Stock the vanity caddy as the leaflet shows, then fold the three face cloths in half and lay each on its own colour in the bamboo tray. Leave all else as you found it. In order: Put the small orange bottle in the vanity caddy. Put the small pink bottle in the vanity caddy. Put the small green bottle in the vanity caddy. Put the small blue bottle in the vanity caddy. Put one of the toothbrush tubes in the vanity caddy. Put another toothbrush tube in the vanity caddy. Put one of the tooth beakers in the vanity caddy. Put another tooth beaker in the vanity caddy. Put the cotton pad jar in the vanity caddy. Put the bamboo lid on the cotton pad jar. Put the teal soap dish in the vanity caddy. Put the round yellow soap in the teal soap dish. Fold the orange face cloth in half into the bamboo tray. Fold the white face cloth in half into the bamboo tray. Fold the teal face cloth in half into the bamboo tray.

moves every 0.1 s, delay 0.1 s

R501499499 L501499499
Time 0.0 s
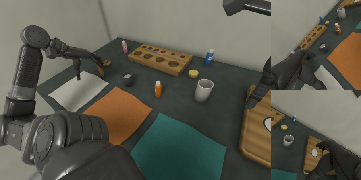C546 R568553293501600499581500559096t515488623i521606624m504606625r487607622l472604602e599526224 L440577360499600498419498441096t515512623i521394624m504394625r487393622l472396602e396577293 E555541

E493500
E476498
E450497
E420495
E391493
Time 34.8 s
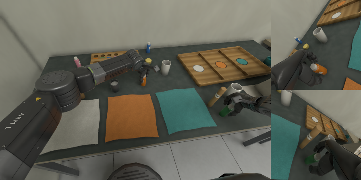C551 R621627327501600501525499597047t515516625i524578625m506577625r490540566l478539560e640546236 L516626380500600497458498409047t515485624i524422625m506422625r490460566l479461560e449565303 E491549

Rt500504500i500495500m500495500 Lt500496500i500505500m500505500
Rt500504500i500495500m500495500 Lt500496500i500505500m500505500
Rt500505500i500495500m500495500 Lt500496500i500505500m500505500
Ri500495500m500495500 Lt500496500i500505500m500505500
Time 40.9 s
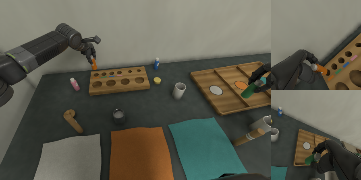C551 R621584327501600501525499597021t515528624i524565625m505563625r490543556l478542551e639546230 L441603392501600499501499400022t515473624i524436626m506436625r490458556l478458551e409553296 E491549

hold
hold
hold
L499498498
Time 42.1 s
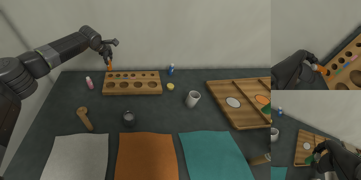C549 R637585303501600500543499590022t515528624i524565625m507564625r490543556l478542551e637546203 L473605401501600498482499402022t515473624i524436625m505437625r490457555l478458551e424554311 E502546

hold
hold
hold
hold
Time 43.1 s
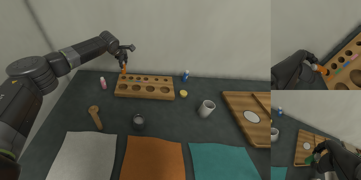C548 R642586295501600500548499588022t515528624i524565625m507564625r490543556l478542551e635547195 L483610403501600498476498403022t515473624i524436625m505437625r490457555l478458551e430558316 E506546

Rt503520494 L497518503m500509496
L497515502
L498510501t502480494m500510496
L498505500
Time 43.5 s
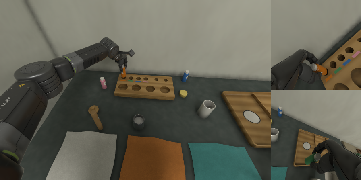C548 R642586295501600500548499588022t515527624i524565625m507564625r490543556l478542551e635547195 L482618404502600497476498403022t515474624i524436626m505437625r490457555l478458551e431561315 E506546

hold
hold
L499500500
L499501501
L500502500
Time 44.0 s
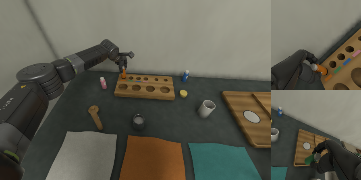C548 R642586295501600500548499588022t515527624i524565625m507564625r490543556l478542551e635547195 L482619404501600497476498403022t515474624i524436626m505437625r490457555l478458551e432562315 E506546

L500502500500500499500
L500502500
L499502500
L499503499
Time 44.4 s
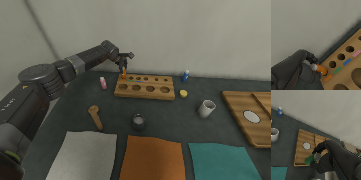C548 R642586295501600500548499588022t515527624i524565625m507564625r490543556l478542551e635547195 L482620404502600497476498403022t515474624i524436626m505437625r490457555l478458551e432563315 E506546

L499504499
L499503499
hold
L499500500
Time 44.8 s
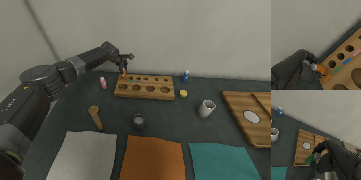C548 R642586295501600500548499588022t515527624i524565625m507564625r490543556l478542551e635547195 L482621404502600497476498403022t515474624i524437626m505437625r490457555l478458551e432563315 E506546

hold
hold
hold
L499500499
L499501499i498512496m501509496
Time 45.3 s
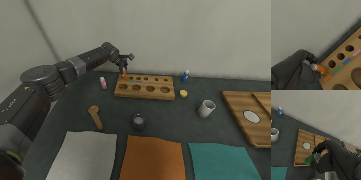C548 R642586295501600500548499588022t515527624i524565625m507564625r490543556l478542551e635547195 L482622404502600497476498403022t515474624i524437626m505437625r490457555l478458551e433564315 E506546

L499503499
Rt504520494 L499504499
L499504499
L499504500
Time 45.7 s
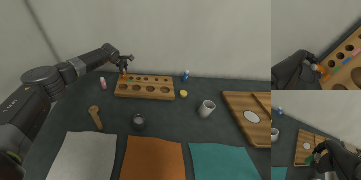C548 R642586295501600500548499588022t516527624i525565625m507563625r490543556l478542551e635547195 L482623404502600497476498403022t515474624i524437626m507437625r490457555l478458551e433565315 E506546

L499504500
L499504499
L498503499
L498502499
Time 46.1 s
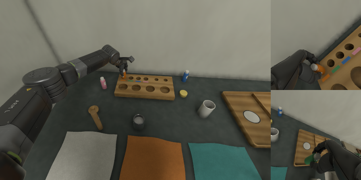C548 R642586295501600500548499588022t517527624i525565625m507563625r490543556l478542551e635547195 L482625404502600497476498403022t515474624i524437626m507437625r490457555l478458551e433566315 E506546

L498501500
hold
hold
L499499500
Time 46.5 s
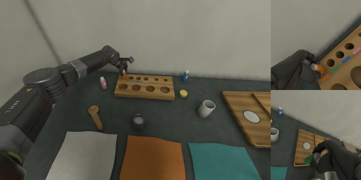C548 R642586295501600500548499588022t517527624i525565625m507563625r490543556l478542551e635547195 L482626404502600497476498403022t515474624i524437626m507437625r490457555l478458551e433566315 E506546

L499498500
Rt501520494m499492497 L499496500
L499495500
L499495500t503480494
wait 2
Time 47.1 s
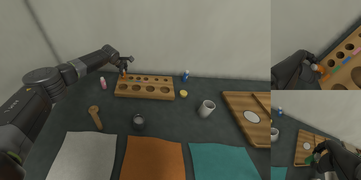C548 R642586295501600500548499588021t516527624i524565625m506563625r490543556l478542551e635547195 L482625404502600497476498403022t516474624i524437626m507437625r490457555l478458551e433565315 E506546

hold
L499500499
L499502499
L499503499
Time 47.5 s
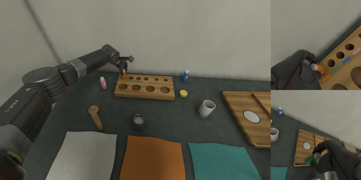C548 R642586295501600500548499588021t516527624i524565625m506563625r490543556l478542551e635547195 L482625404502600497476498403022t516474624i524437626m507437625r490457555l478458551e433565315 E506546

L499502499
hold
hold
L499500500t502484496i498509497m499506498
Lt501495499i499503499m500502499
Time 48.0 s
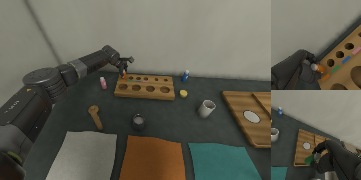C548 R642586295501600500548499588021t516527624i524565625m506563625r490543556l478542551e635547195 L482626404502600497476498403022t516474624i524437626m507437625r490457555l478458551e433566315 E506546

Lt500501500i500499500m500499500
Lt500501500i500499500
Lt500502500i500498500m500498500
Lt500502500i500498500m500498500
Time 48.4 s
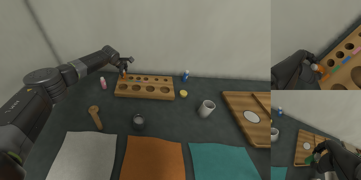C548 R642586295501600500548499588021t516527624i524565625m506563625r490543556l478542551e635547195 L482626404502600497476498403026t516476625i525434626m506435625r490457555l478458551e433566315 E506546

Lt500505500i500493500m500493500r500501502l500501501
Lt499510500i500488500m500488500r500503503
Lt499510500i499487500m500487500r500500505l501502505
Lt499506500r500501504l501501504
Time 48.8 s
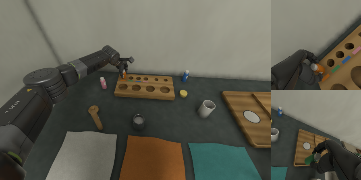C548 R642586295501600500548499588021t516527624i524565625m506563625r490543556l478542551e635547195 L482626404502600497476498403046t515484625i524423626m506424625r490459558l478460552e433566315 E506546

Lr500500507l501501506
Lr500501505
Lr500500504l500501504
Ll500500502
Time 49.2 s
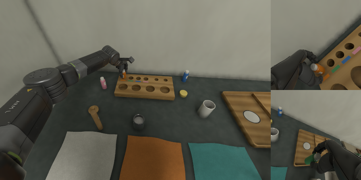C548 R642586295501600500548499588021t516527624i524565625m506563625r490543556l478542551e635547195 L482626404502600497476498403052t515487625i524420626m506420625r490460566l479461559e433566315 E506546

Ll500500501
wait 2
L499490499t500503500i500497500m500496500
L499480500e497487502
L499469500m500497500
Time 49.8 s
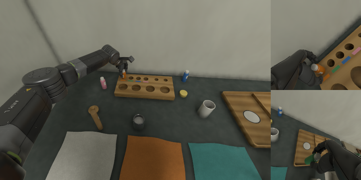C548 R642586295501600500548499588021t516527624i524565625m506563625r490543556l478542551e635547195 L482622404502600497476498403056t515488625i524417626m507417625r490459566l479461560e433564315 E506546

L499464498
L488468492
L475476487500500501500
L466485483
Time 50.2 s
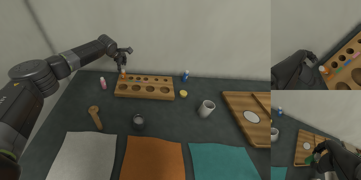C548 R641586295501600500548499588021t516527624i524565625m506563625r490543556l478542551e635547195 L477610402501600498477498403057t515489625i524417626m507417625r490459566l479461560e424558314 E506546

L464491481
L464497480e462495485
L464502480
L465506481
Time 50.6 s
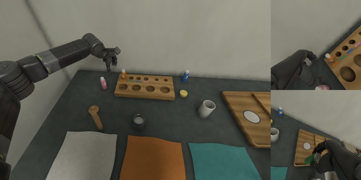C548 R642585295501600500548499588021t516527624i524565625m506563625r490543556l478542551e636547195 L464608394501600498477498403058t515489625i524417626m507417625r490459566l479461560e409556308 E506546

L466510482
L473510486
L480509491
L490504496
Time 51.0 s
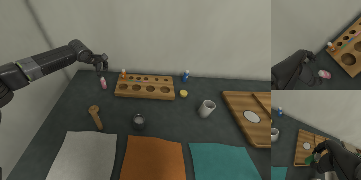C548 R642585295501600500548499588021t516527624i524565625m506563625r490543556l478542551e636547195 L452612388501600498477498403058t515489625i524417626m507417625r490459566l479461560e399557301 E506546

hold
hold
L499500500500500501500
Rt501520494
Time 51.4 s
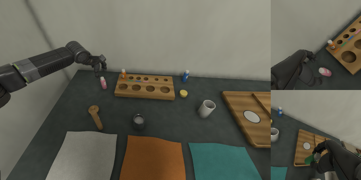C548 R642585295501600500548499588021t516527624i524565625m506563625r490543556l478542551e636547195 L452613388501600498477498403058t515489625i524417626m507417625r490459566l479461560e399558301 E506546

hold
L499500500
L499505500
L499511499
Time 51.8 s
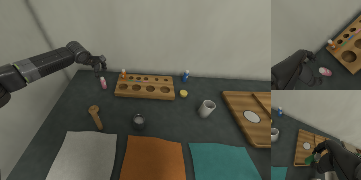C548 R642585295501600500548499588021t515528624i524565625m506563625r490543556l478542551e636547195 L452613388500600498476498403058t515489625i524417626m507417625r490459566l479461560e399558301 E506546

L499517499
L499521499500500499500
L499523499
L499523498
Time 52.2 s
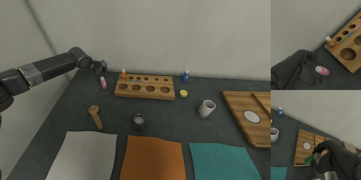C548 R642585295501600500548499588021t515528624i524565625m506563625r490543556l478542551e636547195 L451622387501600497477498403058t515489625i524417626m507417625r490459566l479461560e399562301 E506546

L500518499e502505500
L500512499
L499505500
L499502500
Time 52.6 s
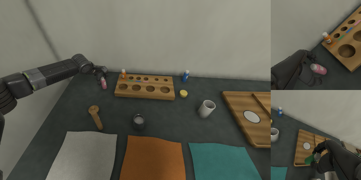C548 R642585295501600500548499588021t515528624i524565625m506563625r490543556l478542551e636547195 L452627387501600498476498403058t515489625i524417626m507417625r490459566l479461560e400564301 E506546

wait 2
Lt500497500i500502500m500503501
Lt500495500i500504500m500505501
Li500504500m500505500
Lt500496500i500505500m500506500
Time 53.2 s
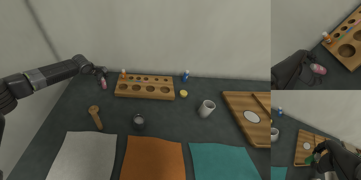C548 R642585295501600500548499588021t515528624i524565625m506563625r490543556l478542551e636547195 L452627387501600498476498403051t515486625i524419626m507420626r490459566l479461560e400564301 E506546

Lt500496500i500505500m500506500
Lt500496500i500505500m500505500
Lt500496500i500506500m500506500
Lt500496500i500506500m500506500
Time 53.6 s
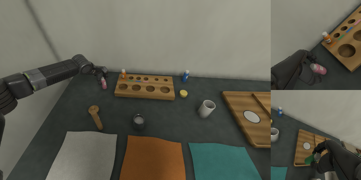C548 R642585295501600500548499588021t515528624i524565625m506563625r490543556l478542551e636547195 L452627387501600498476498403041t515482625i524425626m506426626r490459566l479461560e400564301 E506546

Lt500496500i500506500m500506500
Lt500495500i500506500m500506500
Lt500495500i500506500m500506500
Lt500495500i500506500m500506500
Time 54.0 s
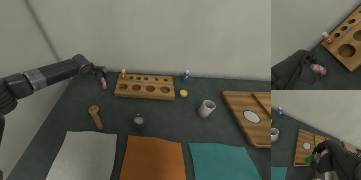C548 R642585295501600500548499588021t515528624i524565625m506563625r490543556l478542551e636547195 L452627387501600498476498403028t515477625i524433626m506434626r490459566l479461560e400564301 E506546

Lt500499500i500506500m500501500
Li500507500
Lt500493499i500503499m500504498
Lt501485497i499505498m499508497r500500498l500500498
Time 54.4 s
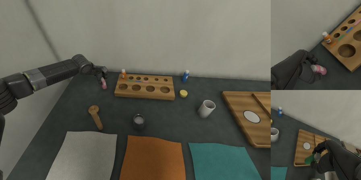C548 R642585295501600500548499588021t515528624i524565625m506563625r490543556l478542551e636547195 L452627387501600498476498403025t515477625i524438626m507435626r490459566l479461560e400564301 E506546

Lt501481495i499505497m499509497r500500497
Li499506498l501500497
Li499508498m500510497r500500497
Lr500500497l501499497
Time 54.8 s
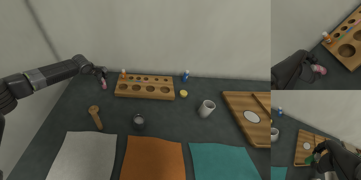C548 R642585295501600500548499588021t515528624i524565625m506563625r490543556l478542551e636547195 L452628387501600498476498403022t515474624i524437626m506436626r490459563l479461557e400564301 E506546

Rt503520494 Li498509497m500511496
Lt501483496r500500497l500500498
Ll500500498
L499498500t501481495r500499497l500500498
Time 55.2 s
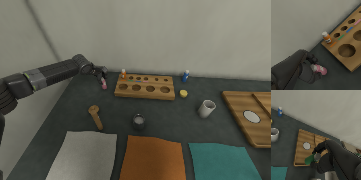C548 R642585295501600500548499588021t515527624i524565625m506563625r490543556l478542551e636547195 L452628387501600498476498403022t515475625i524438625m506437626r490459560l479460554e400564301 E506546

L499489500l500499498
L498477499i499509497
L498464499t501480494m500511495r499499498l500499499
L501456500t501479494l500499499
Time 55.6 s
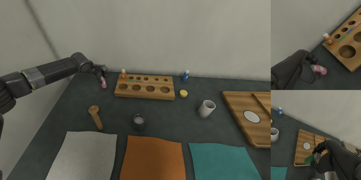C548 R642585295501600500548499588021t515527624i524565625m506563625r490543556l478542551e636547195 L451622387501600498477498403022t515475625i524438625m506437626r490459557l479459552e399561300 E506546

L513460505500502500500i498509497r499499499
L527469509500503500500r500499499l500499499e518486514
L537480513500503500500t502478494m499512495e527489519
L540486514500503500500i498510497
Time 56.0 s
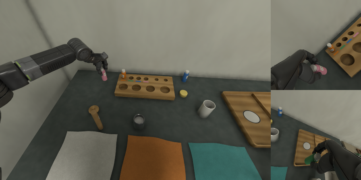C548 R642586295501600500548499588021t515527624i524565625m506563625r490543556l478542551e636547195 L459607390501600498474498403022t515474625i524438625m507437626r490458556l478458551e405555305 E506546

L543495512500503501500
L544496509500503500500
L546500506500503500500
L545501503501503500500
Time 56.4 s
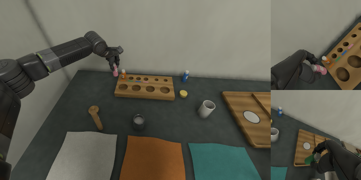C548 R642586295501600500548499588021t515527624i524565625m506563625r490543556l478542551e635547195 L477605394501600497470498405021t516474625i524438626m506437626r490457556l478458551e419555312 E506546

L546501502501504500500e534499511
L544501501500504500500e535498510
L545501503500504500500e539500509
L544502505501503499500e541502506
